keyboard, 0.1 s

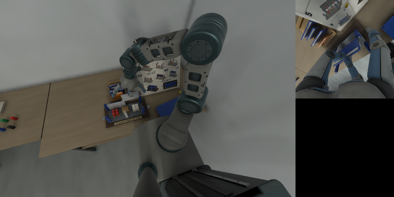R -115 595 356, -15 99 -7, 27 -2 -96, 0, tips 0 -8 156, 98 0 156, 0 8 157, -97 0 156. Base. Head -17 62. Camera 786, 0 88 47, 100 0 0

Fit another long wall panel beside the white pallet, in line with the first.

> d1 f1 w1
